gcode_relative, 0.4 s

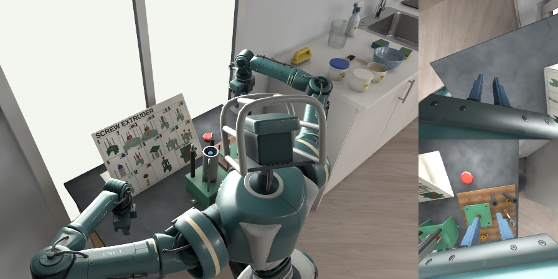R 493 -387 228, 0 0 -100, 8 -100 0, 36. L 352 271 84, 1 -1 -100, 84 -54 1, 22. Base. Camera -301 483 1090, 55 -49 -68, -65 -76 2

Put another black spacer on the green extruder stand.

T1 G91 G1 X8.0 Y-19.2 Z-50.9 A0.2 B0.2 C-4.0 S36.3
